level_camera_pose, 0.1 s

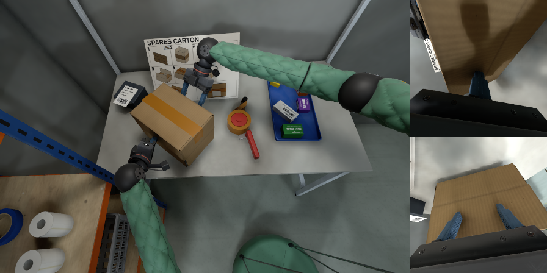R -99 671 493, -39 77 -51, 78 -2 -63, 80. L -238 686 326, 10 53 84, -36 81 -46, 0. Base. Camera 845, -5 90 44, 100 6 0
R475668373461577449578498437080 L440671332510553584464581454000 B500500500

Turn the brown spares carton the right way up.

R474662372463574443578491438080 L441664333510552585464581454000
